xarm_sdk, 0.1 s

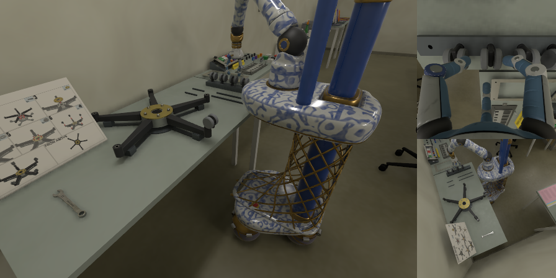R 457 -274 893, 0 0 -100, 87 -49 0, 66, tips 0 -41 147, 36 21 147, -36 21 146. Base. Camera -193 917 1296, 50 -66 -56, -81 -58 -3
arm.set_servo_cartesian([457.3, -274.5, 892.9, -180.0, 0.3, 60.7])
arm.set_gripper_position(395)
arm.move_thumb(0.0, -40.6, 146.8)
arm.move_index(35.8, 20.7, 146.8)
arm.move_middle(-35.6, 20.7, 146.5)
base.move(0.0, 0.0, 0.0)

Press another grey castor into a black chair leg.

arm.set_servo_cartesian([457.3, -274.2, 893.4, -180.1, 0.3, 60.6])
arm.move_thumb(0.0, -40.6, 146.9)
arm.move_index(36.2, 21.3, 146.2)
arm.move_middle(-35.3, 20.6, 146.4)
base.move(0.1, 0.1, 0.0)
